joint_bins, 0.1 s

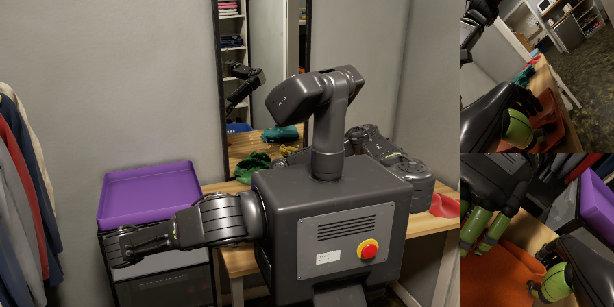R joints 89 19 -113 83 112 -39 -36, 473 20 836, 0 -8 -100, 4 100 -8, 26, tips 15 27 124, 21 67 125, 4 67 125, -13 68 122, -27 69 109. L joints 49 50 -81 116 99 -26 -50, 331 13 835, 2 -43 -90, -4 90 -43, 26, tips 15 -27 124, 21 -67 125, 4 -67 125, -12 -67 122, -28 -69 109. Torso joints 407. Base. Camera -564 313 1580, 90 -18 -40, -22 -97 -6

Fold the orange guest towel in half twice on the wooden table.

128 128 128 128 128 128 128 87 128 128 128 128 128 128 128 128 128 128 128 128 128 128 128 128 128 128 128 129 128 127 85 128 128 128 128 128 128 128 128 128 128 128 128 128 128 128 128 128 128 128
